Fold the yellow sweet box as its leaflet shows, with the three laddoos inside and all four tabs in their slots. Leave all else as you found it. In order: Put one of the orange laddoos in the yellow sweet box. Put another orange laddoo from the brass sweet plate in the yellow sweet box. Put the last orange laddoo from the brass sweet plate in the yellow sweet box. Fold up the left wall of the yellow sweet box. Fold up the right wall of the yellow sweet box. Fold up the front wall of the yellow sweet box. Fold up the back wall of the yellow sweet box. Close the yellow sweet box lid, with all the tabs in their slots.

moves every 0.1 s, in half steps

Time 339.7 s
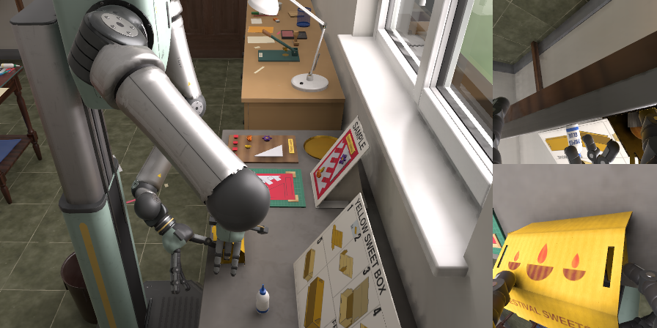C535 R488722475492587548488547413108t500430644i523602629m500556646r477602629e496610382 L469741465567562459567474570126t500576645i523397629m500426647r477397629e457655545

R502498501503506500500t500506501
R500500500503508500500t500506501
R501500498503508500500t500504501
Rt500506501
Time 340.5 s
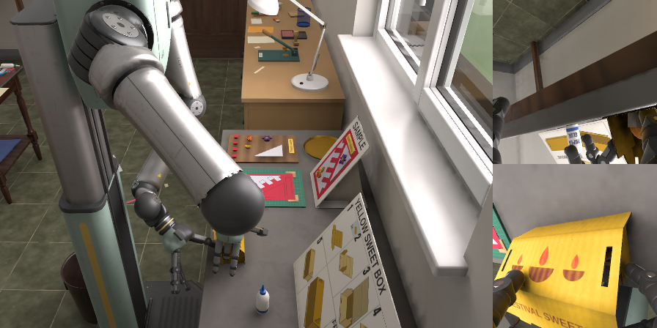C535 R489721475495586551483549415100t500439644i523602629m500557646r477602629e494610380 L469741465567562459567474570126t500576645i523397629m500426647r477397629e457655545

Ri500496503r500496504
Rt500505502i500495504m500489501r500495504
Rt500506500i500495504m500491500
Rt500506500i500496503m500493500
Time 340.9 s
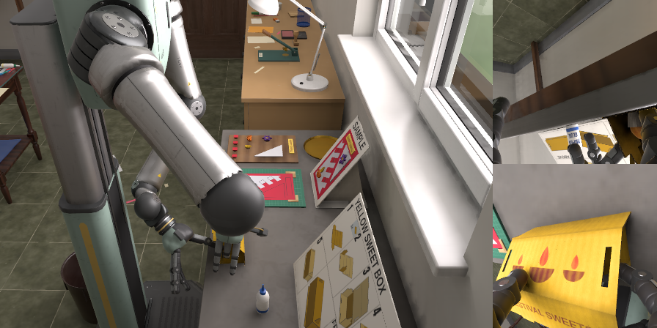C535 R489721475495586551483549415087t500443646i523597634m500547647r477597633e494610380 L469741465567562459567474570126t500576645i523397629m500426647r477397629e457655545

Rt500507500i500496503m500493500r500496503
Rt500507500i500495503m500492500r500495504
Rt500507500i500495504r500494504
Rt500507500i500495503m500493499r500493504
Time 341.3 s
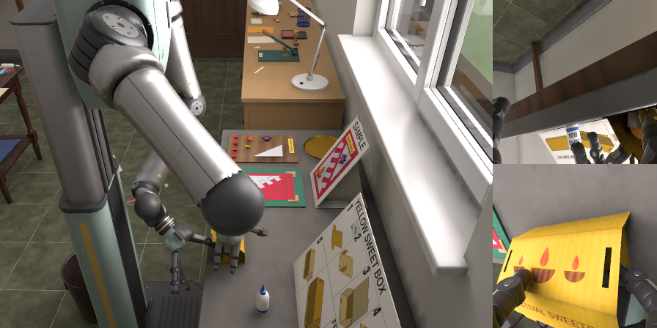C535 R489721474495586551483549415078t500447645i523592637m500543647r477592637e494610380 L469741465567562459567474570126t500576645i523397629m500426647r477397629e457655545

Ri500496503r500494504
Rm500497500r500497502
Ri500500501m500498500r500501500
Ri500502499m500499499r500503498
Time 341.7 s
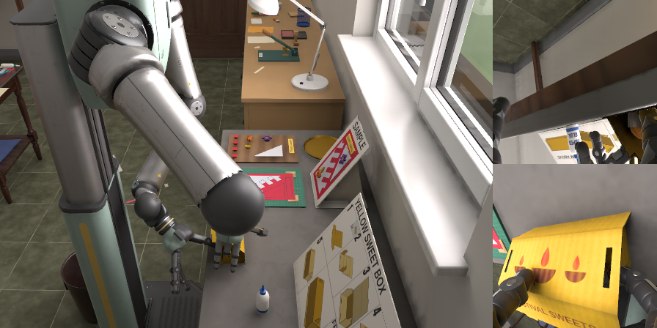C535 R489721475495586551483549415074t500449645i523590639m500541647r477589639e494610380 L469741465567562459567474570126t500576645i523397629m500426647r477397629e457655545

R500500500503500500500t500502500i500504497m500499499r500505497
R502500494504502498500i500505496m500500499r500506496
R502500488507504498500i500506496m500499499r500506496
R500500487507504498500t500494500i500505496m500513501r500505496
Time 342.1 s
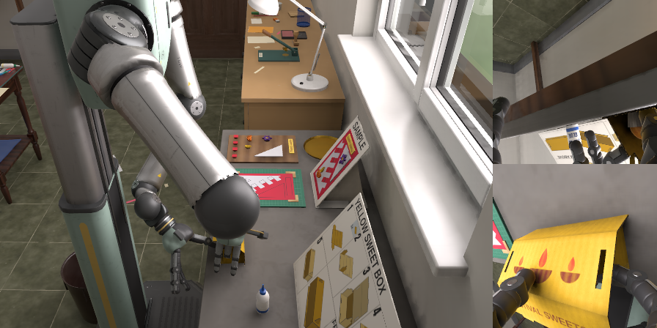C535 R489721473497584554482553417074t500450645i523596635m500541645r477595635e492610378 L469741465567562459567474570126t500576645i523397629m500426647r477397629e457655545

R502502488507504498500t500500499i500508493m500508501r500508493 Lt500490504
R502500491507504498500t500497500i500505496m500509501
R501500493t500495499i500503497m500507500
Rt500493500i500503497m500507500
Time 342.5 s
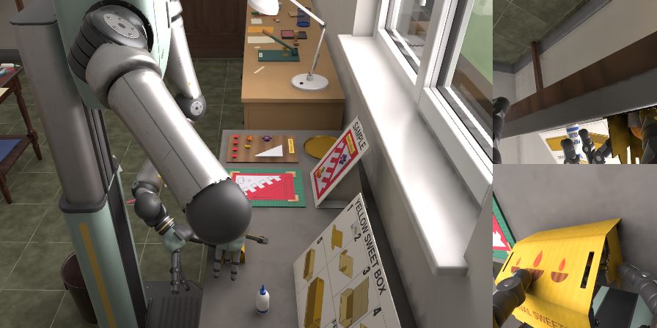C535 R490722471499582557481556419090t500445645i523599632m500553647r477602629e489610376 L469741465567562459567474570126t500577645i523397629m500426647r477397629e457655545

Rt500494499i500503497 Lt500489504
Rt500495500
Rt500497499
hold
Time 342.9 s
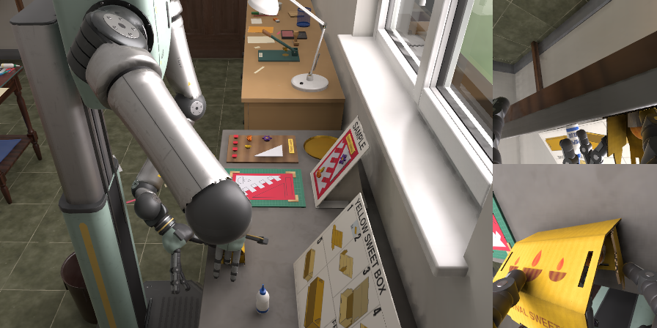C535 R490722471499582557481556419098t500440644i523602630m500556647r477602629e489610376 L469741465567562459567474570126t500576645i523397629m500426647r477397629e457655545

hold
R499498504t500497500m500503500
R498496509494498500500
R498496512492496501500m500502500
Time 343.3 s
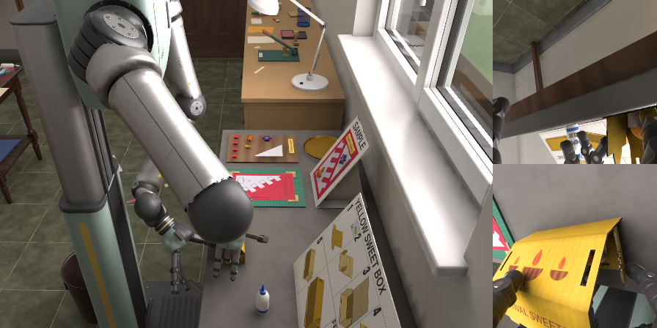C535 R490721472499583555481554418103t500438644i523602629m500559647r477602629e490610376 L469741465567562459567474570126t500576645i523397629m500426647r477397629e457655545

R497496516490496502500
R494498516490494502500
R494498516490492502500t500500501
R493500515490488502500t500501501
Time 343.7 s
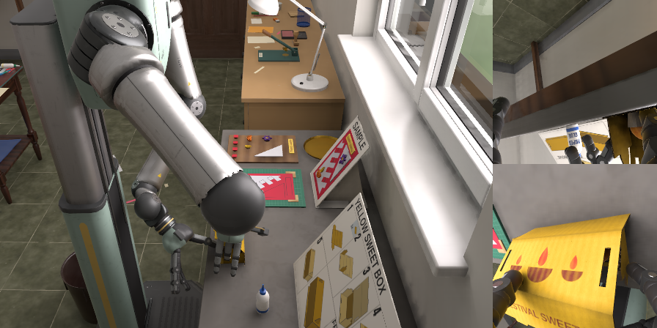C535 R489721475494587549485548414105t500437644i523602629m500560647r477602629e494610380 L469741465567562459567474570126t500576645i523397629m500426647r477397629e457655545

R493502512489484501500
R494502508492488501500t500502501 Lt500489504
Rt500504501m500494501r500499501
Rt500509501i500496504m500486501r500497503
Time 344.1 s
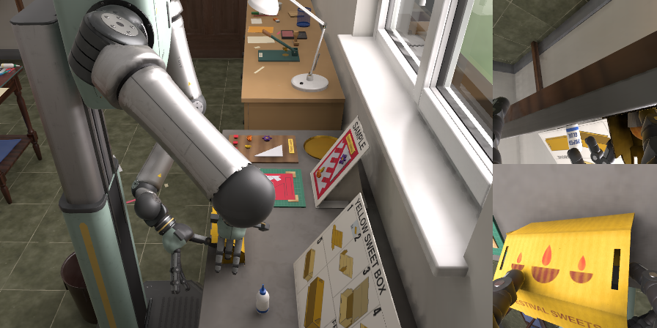C535 R488721476491589545490544411103t500439645i523602629m500559647r477602629e498610384 L469741465567562459567474570126t500576645i523397629m500426647r477397629e457655545

Rt500514501i500494505m500478501r500495504
Rt500514501m500479501r500494505
Rt500509500i500494505m500490500r500494505
Ri500494505m500498500r500494505
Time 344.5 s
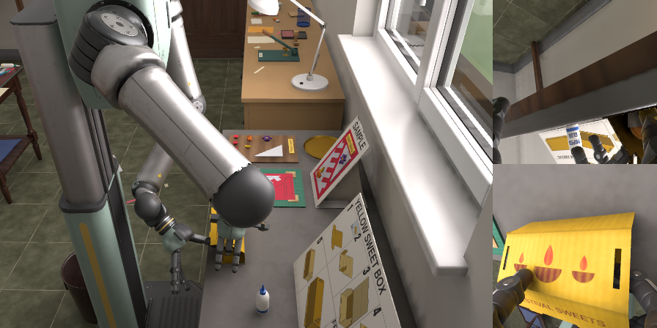C535 R488721476491589545490544411078t500448646i523596635m500543648r477596634e498610385 L469741465567562459567474570126t500576645i523397629m500426647r477397629e457655545

Rt500506499i500493505m500498499r500493505
R500500500500502500500i500497502m500498499r500493504
R501498498503506500500i500501499m500498499r500496503
R501496498506510500500t500505500i500502499r500499501
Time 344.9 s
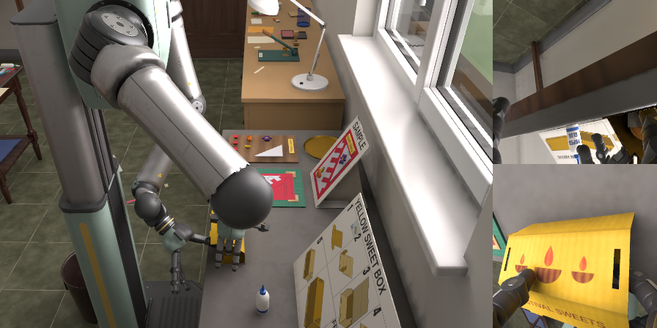C535 R488721476492588546489545411075t500451645i523591638m500543647r477589639e497610384 L469741465567562458567474570126t500576645i523397629m500426647r477397629e457655545

R503496497507510498500i500501499r500503498
R503498497504508498500t500503500i500502498r500504497 Lt500489504
Rt500498500i500504496m500512500r500505496
Rt500489500i500504497m500514501r500505496
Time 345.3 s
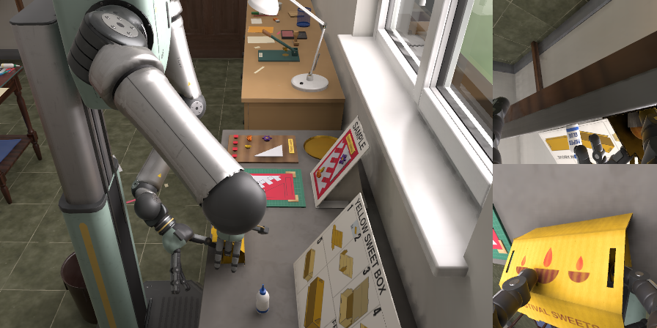C535 R489721475495587549484548414078t500452645i523594635m500548647r477593636e495610381 L469741465567562459567474570126t500576645i523397629m500426647r477397629e457655545

Rt500496500i500509493m500502500r500510492
Rt500497500m500499500r500508494
Rt500496499m500501499r500506495 L499500502500500500500
Rt500493499m500507499
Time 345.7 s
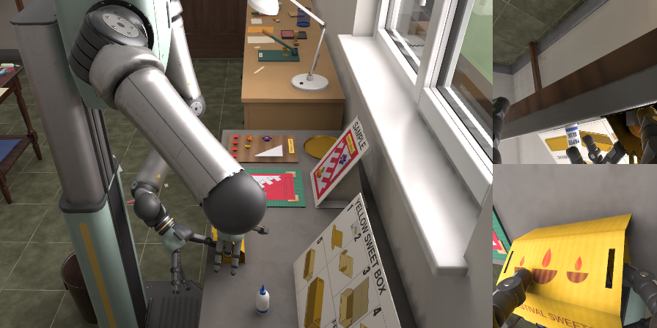C535 R489721475495587549484548414087t500446645i523602630m500551647r477602630e495610381 L469741465568561460566472569126t500573646i523397629m500426647r477397629e457655544

R499498502t500490499m500508500
Rt500491499m500506500
Rt500493499 Lt500493503
Rt500498500 Lt500494502
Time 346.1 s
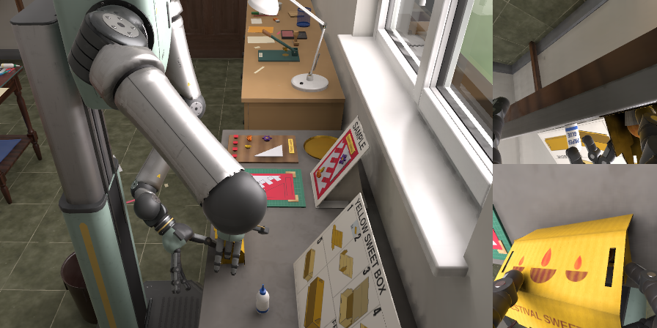C535 R489721475495587549484548414103t500437644i523602630m500558647r477602629e495610381 L469741465568561459566473570126t500573646i523397629m500426647r477397629e457655544

R497502503t500498500 Lt500495502
R497504503
R497504503t500499500 Lt500496502
Rt500501500 Lt500496501
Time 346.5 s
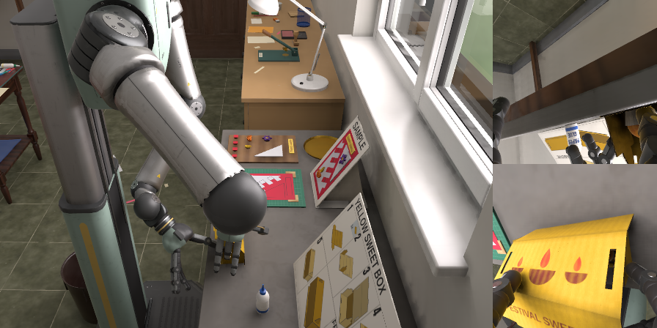C535 R489721475495587549484548414105t500436644i523602630m500559647r477602629e495610381 L469741465568561459566473570126t500573646i523397629m500426647r477397629e457655544

Rt500502501 Lt500497501
hold
Rt500503501 Lt500498501
R497500503500498500500t500503501
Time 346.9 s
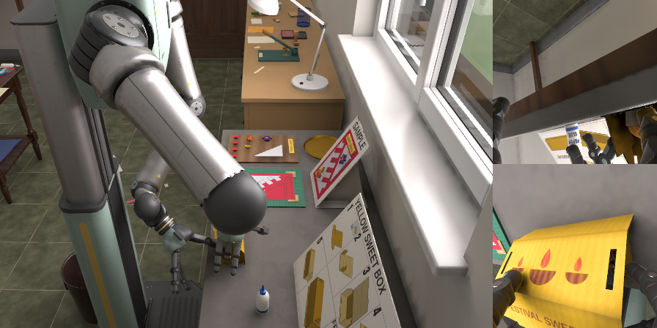C535 R489721475495587549484548414104t500437645i523602629m500559647r477602629e495611381 L469741465567562459567473570126t500574646i523397629m500426647r477397629e457655544

R496500505497494500500t500503501m500499500 L498504499
R495502503494492500500t500503501 L500506500t500498501e491502511
R495502503494490500500 L499506502t500498501e487504513
R493502505494490500500t500503500 L500506503t500498501e494504510
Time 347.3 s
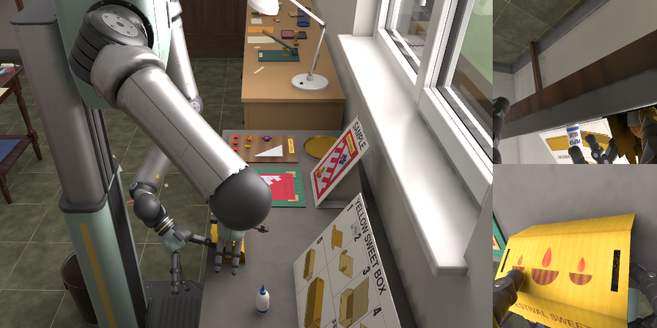C535 R488722476492588546489545411102t500439645i523602629m500558646r477602629e497610383 L469742464568561459567473570126t500576645i523397629m500426647r477397629e454656545

R493502505492492501500 L500506503t500497501
R495502503493494499500
R497500503497496500500 Lt500497501
hold
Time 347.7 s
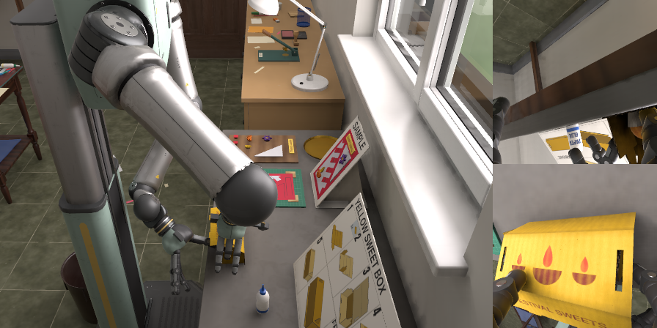C535 R488722476490590543492542410100t500441645i523602629m500558646r477602629e499610386 L469742464568561459566473569126t500576645i523397629m500426647r477397629e454656545

hold
hold
R496502502
R494502500
R494502500t500500501
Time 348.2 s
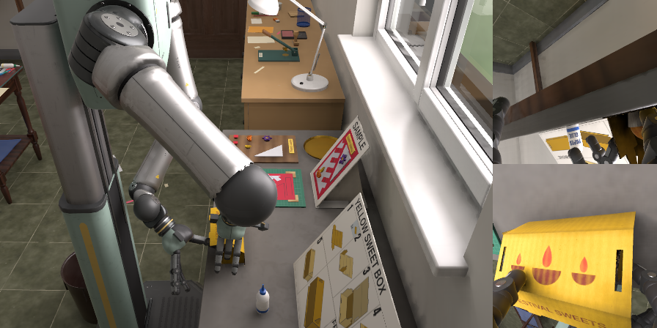C535 R488722476490590543492542410101t500440645i523602629m500558646r477602629e499610386 L469742464568561459567473569126t500576645i523397629m500426647r477397629e454656545

R494504500t500500501
hold
R494504500t500501500 Lt500496502
hold
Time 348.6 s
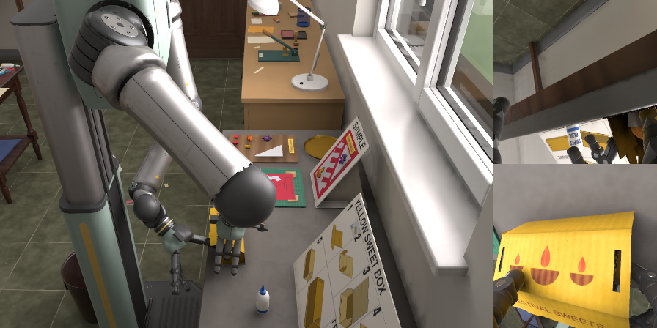C535 R487723476490589544492543410102t500439645i523602629m500558646r477602629e499611386 L469742464568561459566473569126t500577645i523397629m500426647r477397629e454656545

hold
R496502502
Rt500502500
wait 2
R497500500500500500500t500503500 L500506503
R501496498504502498500t500503501 L499506504e497502513
R503494497507506498500 L499506504
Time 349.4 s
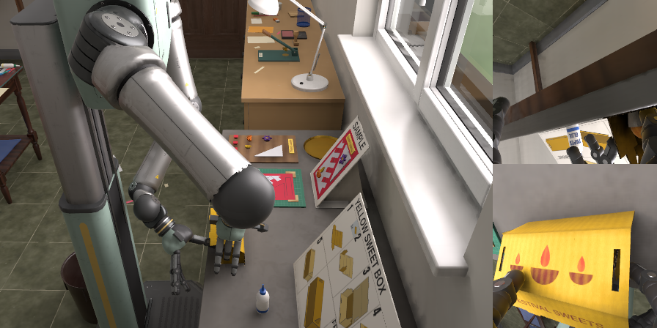C535 R488722475491589545491544411101t500439644i523602629m500558646r477602629e498611384 L469742464568561459566472569126t500576645i523397629m500426647r477397629e453656546

R504494498507508498500
R504496498506510500500 Lt500495502
R503498500503508500500
R501498498501504498500
